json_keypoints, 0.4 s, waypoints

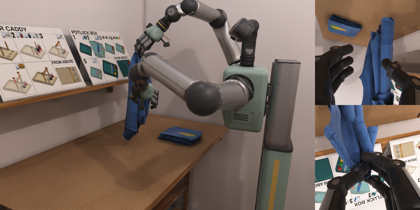R 547 77 1303, 65 13 -75, 6 98 21, 0, tips 0 -5 145, 23 -1 144, 0 11 149, -23 -4 144. L 457 214 1092, 21 -76 -62, 96 26 0, 51, tips 0 35 145, 23 -34 147, 0 -34 147, -23 -33 147. Base. Camera -13 1365 1363, 33 -92 -22, -94 -34 4
{"right": {"points": [469.4, 61.9, 1393.5, 546.4, 67.4, 1301.1, 547.6, 86.9, 1305.4], "thumb": [0.0, -5.2, 144.6], "index": [23.0, -1.4, 143.6], "middle": [0.0, 10.6, 149.2], "ring": [-23.0, -4.4, 143.7]}, "left": {"points": [432.4, 305.4, 1166.1, 491.4, 223.5, 1092.2, 423.0, 204.8, 1092.3], "thumb": [0.0, 35.1, 145.1], "index": [23.0, -33.5, 146.8], "middle": [0.0, -33.6, 146.7], "ring": [-23.0, -33.3, 146.8]}, "base": [0.0, 0.0, 0.000]}

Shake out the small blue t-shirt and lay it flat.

{"right": {"points": [470.2, 61.0, 1394.4, 548.6, 64.9, 1303.1, 545.5, 84.7, 1303.4], "thumb": [0.0, 7.2, 138.1], "index": [23.0, -1.7, 143.5], "middle": [0.0, -4.5, 143.2], "ring": [-23.0, -5.0, 143.0]}, "left": {"points": [432.5, 305.8, 1166.0, 491.3, 223.8, 1092.0, 423.2, 205.2, 1092.2], "thumb": [0.0, 35.5, 145.1], "index": [23.0, -33.6, 146.7], "middle": [0.0, -33.7, 146.6], "ring": [-23.0, -33.0, 146.8]}}
